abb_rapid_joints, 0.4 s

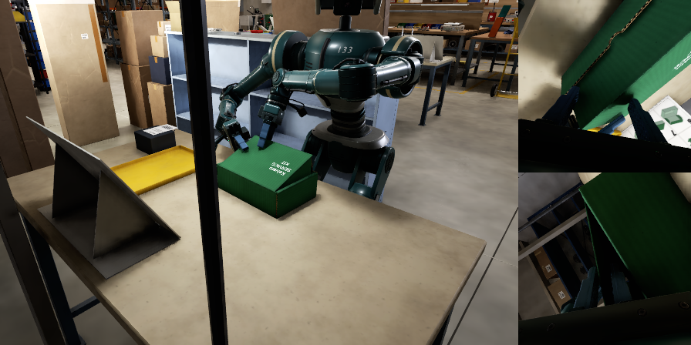R joints 15 53 -41 116 -62 21 -143, 427 -80 109, 42 90 -14, -34 1 -94, 19. L joints 92 5 -98 115 -116 90 48, 371 -54 123, 44 -2 -90, 80 45 39, 74. Torso joints 369. Base. Camera 1152 644 527, -66 -61 -43, -68 74 -1
T_ROB_R: MoveAbsJ [15.3,52.8,-41.0,116.1,-61.7,21.0,-143.2], vmax, fine, tool0;
T_ROB_R: g_MoveTo 18.6;
T_ROB_L: MoveAbsJ [92.2,4.9,-98.4,114.8,-116.4,89.9,48.3], vmax, fine, tool0;
T_ROB_L: g_MoveTo 73.9;
Set_torso [369.3];
Set_base [0.0,0.0,0.0];

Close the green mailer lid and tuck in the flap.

T_ROB_R: MoveAbsJ [6.2,57.4,-29.1,115.9,-52.1,27.6,-149.5], vmax, fine, tool0;
T_ROB_R: g_MoveTo 21.6;
T_ROB_L: MoveAbsJ [90.9,6.0,-96.5,112.2,-111.4,88.3,43.9], vmax, fine, tool0;
T_ROB_L: g_MoveTo 73.6;
Set_base [0.0,0.1,0.0];
